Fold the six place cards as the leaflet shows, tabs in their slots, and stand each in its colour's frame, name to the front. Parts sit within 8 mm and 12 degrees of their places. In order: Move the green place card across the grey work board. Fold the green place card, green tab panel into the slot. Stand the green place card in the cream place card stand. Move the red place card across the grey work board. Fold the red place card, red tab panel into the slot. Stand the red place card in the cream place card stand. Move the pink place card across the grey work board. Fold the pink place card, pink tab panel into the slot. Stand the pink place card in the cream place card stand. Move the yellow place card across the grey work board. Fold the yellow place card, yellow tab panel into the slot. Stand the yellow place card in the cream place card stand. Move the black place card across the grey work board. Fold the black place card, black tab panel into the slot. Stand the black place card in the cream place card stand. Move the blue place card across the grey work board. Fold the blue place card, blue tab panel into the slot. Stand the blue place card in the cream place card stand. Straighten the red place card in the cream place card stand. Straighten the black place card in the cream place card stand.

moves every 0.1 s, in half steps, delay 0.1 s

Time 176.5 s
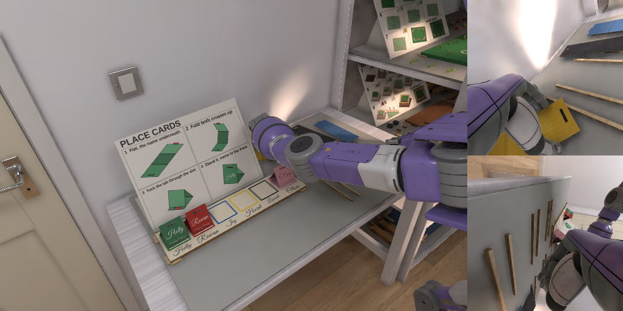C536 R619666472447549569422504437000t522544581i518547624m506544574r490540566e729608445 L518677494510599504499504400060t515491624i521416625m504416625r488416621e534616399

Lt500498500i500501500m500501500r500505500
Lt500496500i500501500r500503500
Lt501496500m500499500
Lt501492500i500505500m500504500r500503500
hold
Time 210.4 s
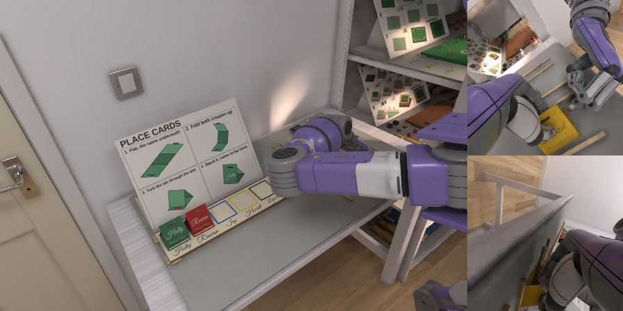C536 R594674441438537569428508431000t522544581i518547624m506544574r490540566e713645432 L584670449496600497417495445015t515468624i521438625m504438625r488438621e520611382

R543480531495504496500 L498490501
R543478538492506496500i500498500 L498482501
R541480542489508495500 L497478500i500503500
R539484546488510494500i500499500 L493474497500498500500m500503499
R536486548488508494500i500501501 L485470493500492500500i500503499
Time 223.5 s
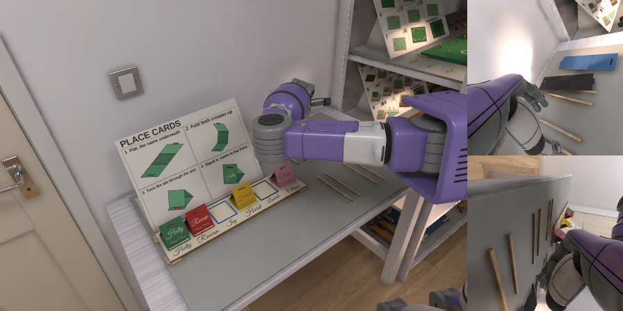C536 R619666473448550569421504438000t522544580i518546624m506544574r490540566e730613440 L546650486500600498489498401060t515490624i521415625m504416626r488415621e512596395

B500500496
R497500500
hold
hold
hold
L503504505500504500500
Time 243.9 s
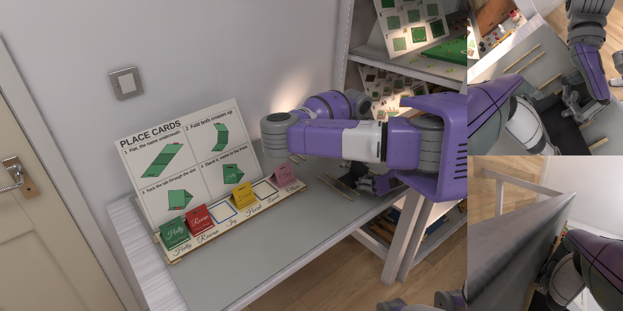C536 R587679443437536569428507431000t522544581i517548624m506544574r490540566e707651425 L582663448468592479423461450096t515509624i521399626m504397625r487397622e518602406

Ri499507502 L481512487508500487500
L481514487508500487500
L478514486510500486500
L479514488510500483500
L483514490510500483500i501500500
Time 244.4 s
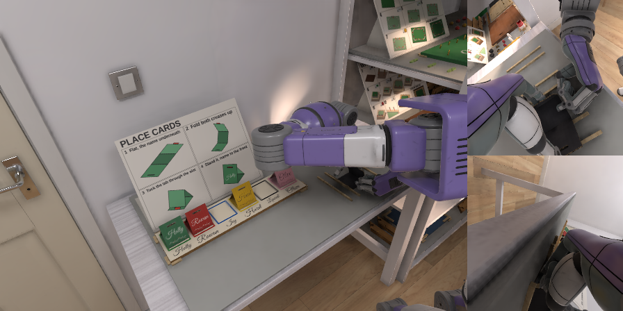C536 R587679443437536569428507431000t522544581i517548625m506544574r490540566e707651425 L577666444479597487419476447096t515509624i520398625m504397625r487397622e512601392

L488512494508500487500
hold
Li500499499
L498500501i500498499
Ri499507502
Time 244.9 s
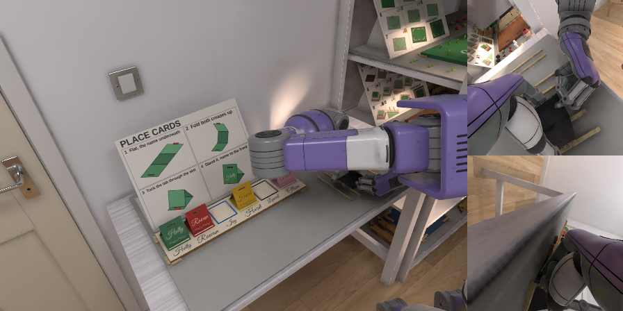C536 R587679443437536569428507431000t522544581i517548625m506544574r490540566e707651425 L575668443487599491417484446095t515509624i521400626m504397625r487397622e510600384

Li501495498
L497504500504500495500i501494497
L495510496508500487500i500493497
L495512496510500483500i500493497
L497508500510500483500i500493497
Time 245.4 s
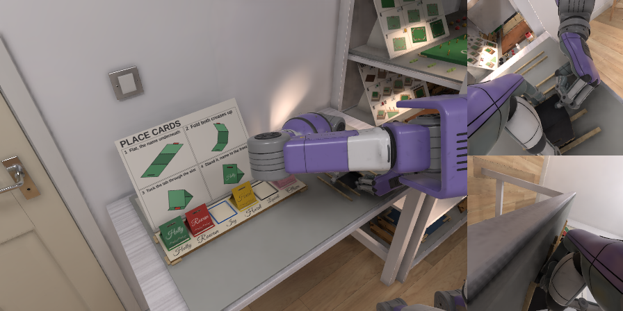C536 R587679443437536569428507431000t522544581i517548625m506544574r490540566e707651425 L575669443493600495416491446096t515509624i521398625m504397625r487397622e510600382

L501504502510500486500i500495498
Ri499507501 L505502504506500488500i500499500
L507496507506500491500i500501500
L510492508505500494500
L513490508
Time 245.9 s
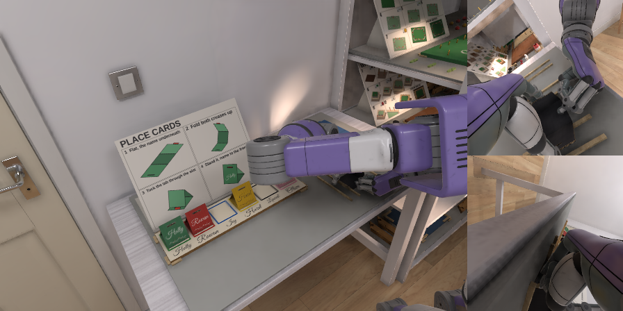C536 R587679443437536569428507431000t522544581i517547624m506544574r490540566e707651425 L577669444504600503416505446096t515509624i521397625m504397625r487397622e509599377

L514490510498500501500
L516494513496500505500
Ri499508502 L517498515495500506500t500499501e507504534
L516502513494500509500t500498501
Ri498509502 L514506512494500509500
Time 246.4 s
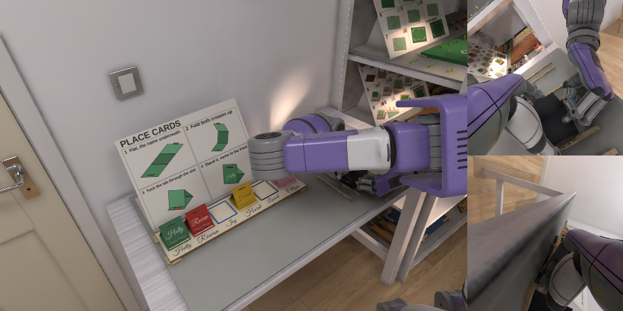C536 R587679443438536569428508431000t522544580i517548624m506544574r490540566e707650425 L581667447501600500416501446096t515511624i521397625m504397625r487397622e510600383

L511506509496500508500t500497501
L509504506498500504500
L504502502500500503500
Lt500498500
L500500500
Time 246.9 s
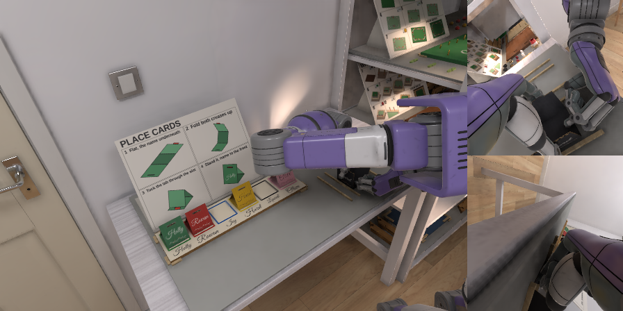C536 R587679443437536569428507431000t522544580i517548624m506544574r490540566e707650425 L583668449496600497416495446096t515508624i521397625m504397625r487397622e512602389

Ri498509502 Li500501501
Lt500495500i500507500m500505500r500505500
Ri498510502
Lt500490500i500511500m500510500r500510500
L501502502t500495500i500505500m500511500r500511500
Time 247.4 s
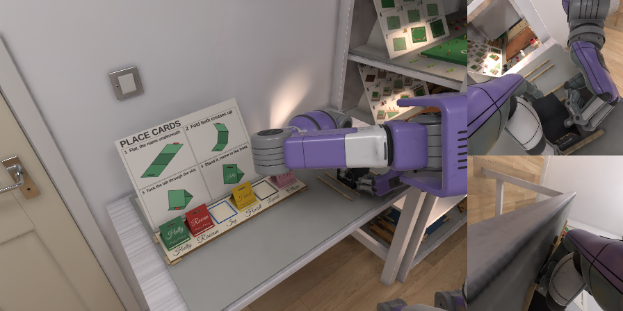C536 R587679443437536569428507431000t522544580i517548624m506544574r490540566e707650425 L583668449495600497416495446084t515502624i521405625m504402625r487402622e512602389

Lt500491500i500509500m500512500r500512500
L500502500t500497500i500505500m500507500r500506500
L500504500t500495500i500501500m500497500
L500504500t500493501i500501501m500496500
L500504500t500490500i500503500m500498499
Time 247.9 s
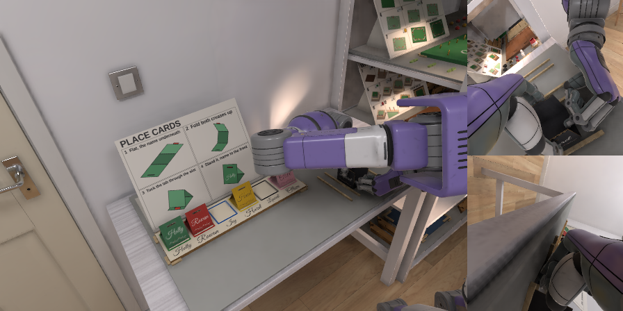C536 R587679443437536569428507431000t522544580i517548625m506544574r490540566e707650425 L583669449495600497416495446067t515494624i521412625m504411625r487414622e512602389

L501504502m500501500
L501504502t500491499i500506500m500505500r500504500
L498504501t500491499i500507500m500507500r500506500
Ri498510503 L497504500t500491499i500507500m500507500r500507500
L499504498t500492499i500507499m500507500r500507500
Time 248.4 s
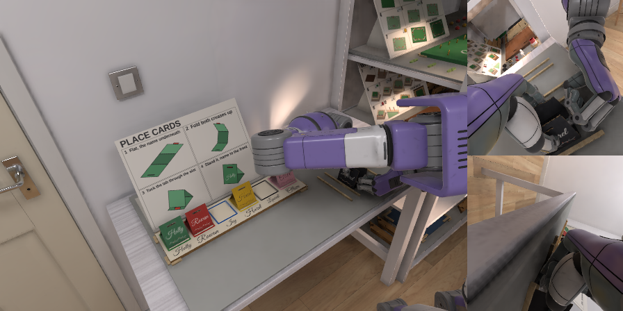C536 R587679443437536569428507431000t522544580i517548625m506544574r490540566e707650425 L583670449495600497416495446048t515481624i521420626m504416625r487418622e512603389

L500504500t500493499i500507499m500507500r500507500
Lt501493499i500507499m500506499r500506500
Ri499505501 Lt501494499i500506499m500505499r500505500
Ri499504501 Lt500494499i500505499m500504499r500505500
Ri500502501 Lt500495499i500504500m500504500r500504500
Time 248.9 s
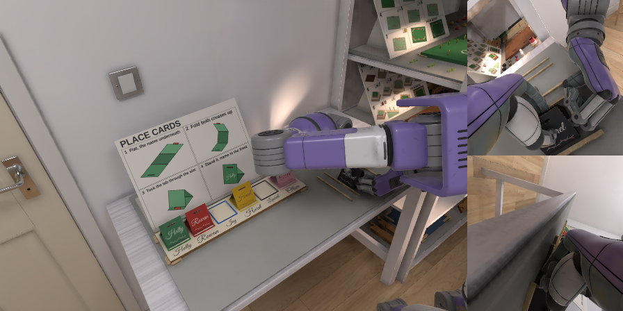C536 R587679443437536569428507431000t522544581i517551625m506544574r490540566e707650425 L584670449495600497416495446031t516473623i521428625m504425624r487427622e512603389

Ri499505501 Li500504500r500503500
Ri499504501 Lt500496500i500504500m500503500r500503500
L500498500t500496500i500504500m500503500r500503500
Lt500497500r500503500
Lt499500500i500502500r500503500
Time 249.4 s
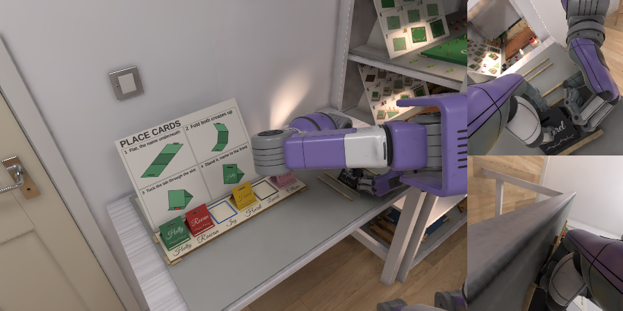C536 R587679443437536569428507431000t522544581i517550625m506544574r490540566e707650425 L584670449495600497416495446022t516468623i521433625m504430624r487433622e512603389

Ri499504501 L500500503t500499500m500502500r500503500
Li500503500
Lt500498500i500502500
Ri500503501 Li500502500
Ri500502501 Lm500501501r500502500
Lt499499500
Ri500501500 Lt499500500
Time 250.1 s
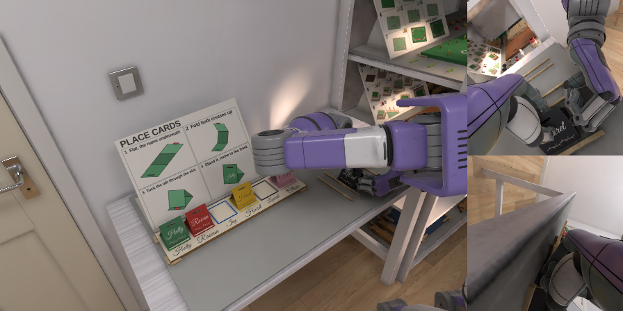C536 R587679443437536569428507431000t522544581i517550625m506544574r490540566e707650425 L584670449495600497416495446020t515469623i521434625m504433625r487436622e512603390

Ri500502500 L498502501i500501500
Ri500501500 Lt499500500
Ri500499500 Lt499501500
hold
hold
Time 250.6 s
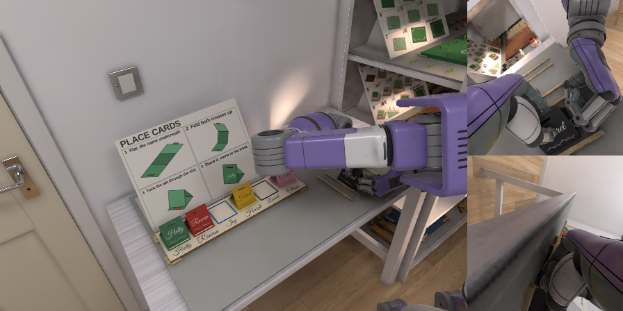C536 R587679443437536569428507431000t522544581i517550625m506544574r490540566e707650425 L584670449495600497416495446021t515470624i521435625m504434625r487437622e512603390

hold
Ri500499499 Lr500501499
hold
Lt500500501
Ri500498499
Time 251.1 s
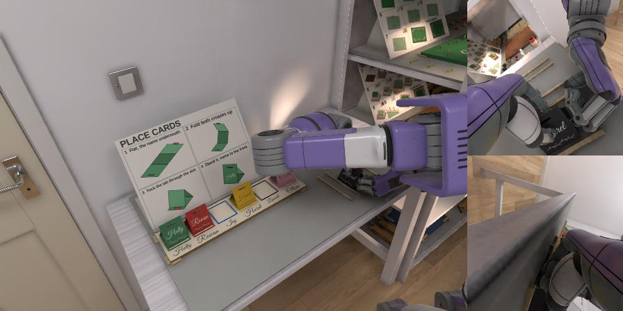C536 R586679443437536569428507431000t522544581i517550625m506544574r490540566e707650425 L583670449495600497416495446022t515471624i521435625m504434625r487437621e512603390

hold
Ri501496499 L497502500r500499500
Ri501495498
Ri501494498 Lt500499500i500501500m500501500
Ri501493498 L500500500
Ri500498499
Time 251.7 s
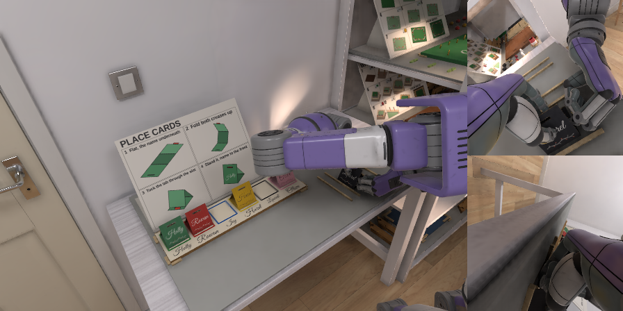C536 R586679443437536569428507431000t522544581i517549624m506544574r490540566e707650425 L583670449495600497416495446022t515471625i521435625m504434625r487437621e512603389

Ri501495498
Ri501493497 Lt501496499i500503500m500501500
Ri501495497 Lt501492498i500505499m500503500
Ri501495497
Lt500494498i500505498m500502499
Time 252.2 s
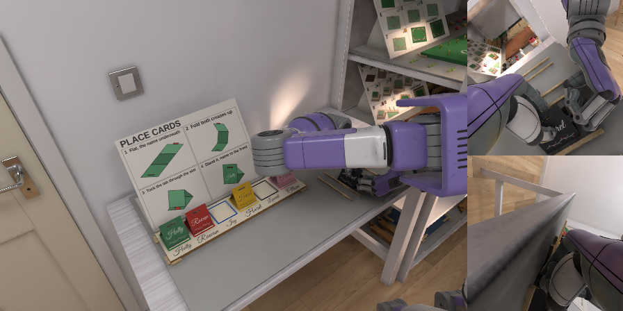C536 R586679443437536569428507431000t521543580i518545623m506544574r490540566e707650425 L583670449495600497416495446017t515468624i521437626m504435625r487437621e512603389

Lm500502499
Li500504499
L500502500
Ri501497498
hold
Ri500498499
hold
Ri500499499
hold
L501502502
Ri500501500
hold
L502500503
Ri500501501
Ri500502501
Lt501493499
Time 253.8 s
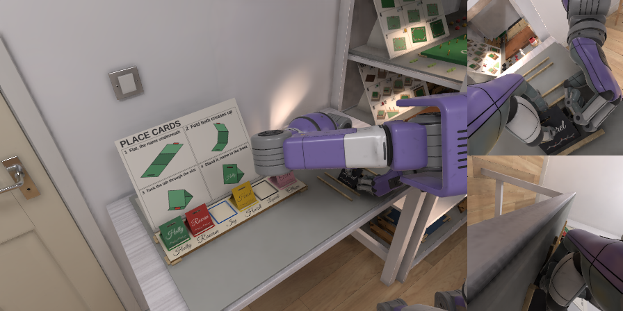C536 R586679443437536569428507431000t521543581i518545624m506544574r490540566e707650425 L583670449495600497416495446015t515468624i521439625m504437625r487437621e512603390

Ri500503501
Li500502500
Ri499503501
Lt500493498
Ri499504501 Lt500495499i500501499
Lt500499500
L503500500t500501500i500499500m500499500r500499500
Ri499505502 Lt500501500i500498500m500498500r500498500
Lt500502499i500497500m500497500r500497500
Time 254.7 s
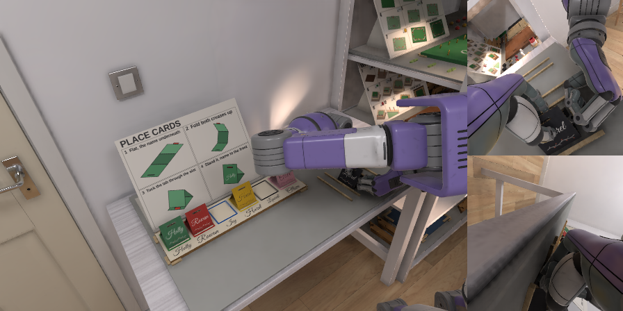C536 R587679443437536569428507431000t522544580i517546624m506544574r490540566e707650425 L584670449495600497416495446017t515470625i521438625m504437624r487436621e512603390

Lt501502500i500497500m500497500r500497500
Lt501503500i500496500m500497500r500497500
Lm500499500
Lt500502500m500499500
hold
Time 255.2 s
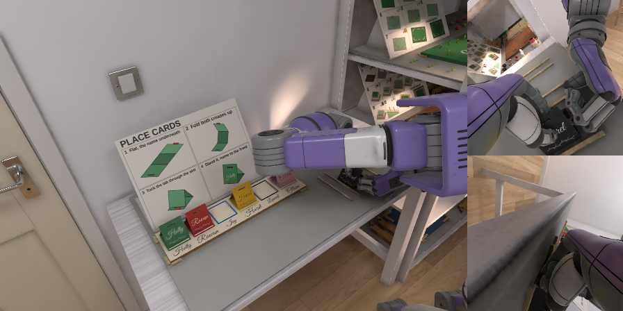C536 R587679443437536569428507431000t522544581i517548624m506544574r490540566e707650425 L584670449495600497416495446026t515474625i521433625m504434624r487432621e512603390

Li500499501m500499501
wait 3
Lt500496500i500505500m500504500r500503500
Lt500494500i500506500m500505500r500505500
Li500507500m500505500
Lt500499500i500502500m500501500r500505500
Ri500503501 Lt500496499i499503499m500500499r500506500
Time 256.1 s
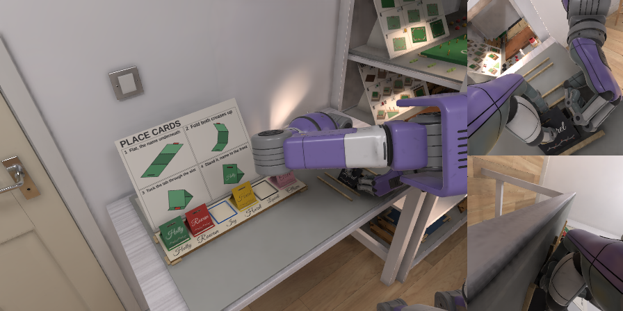C536 R587679443437536569428507431000t522544581i517548624m506544574r490540566e707650425 L584670449495600497416495446018t515471625i521439626m504438626r487436621e512603390

Lt500493498i499503498m500501499
hold
Lt500492498i500504499m500502500r500503500
hold
Lr500501500
Lr500502499
Li500502499
R501506502i500502500
R501504502 Lr501501500
